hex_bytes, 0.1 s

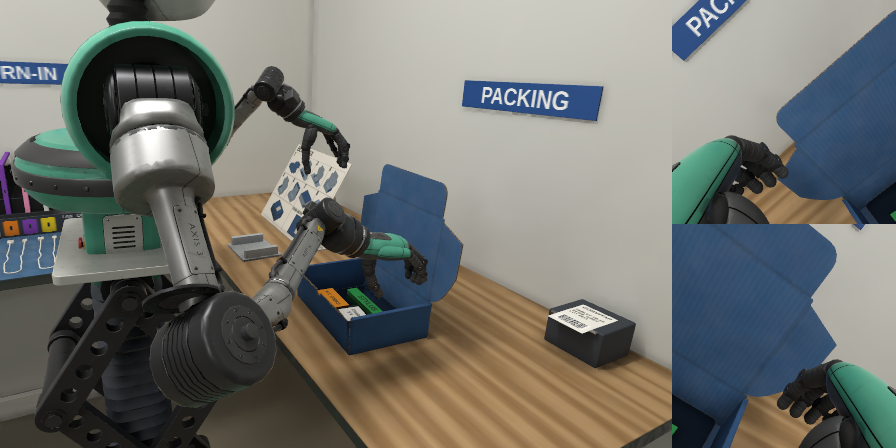R 124 370 826, 29 93 21, 85 -35 38, 55, tips 15 12 125, 21 82 125, 4 83 125, -13 83 121, -27 86 110. L -16 206 1107, 13 99 5, -93 14 -35, 73, tips 15 -3 125, 21 -90 125, 4 -91 126, -12 -91 122, -27 -92 108. Base. Camera 524, 1 30 95, 100 -4 0

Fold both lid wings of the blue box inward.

76F8E67DE7467E27F288F80D8647F37FF7C17F38007D57F48007E88008007F28008957297A682A8017DB4E48008008008008217F68008207F380081180080081F802800800800
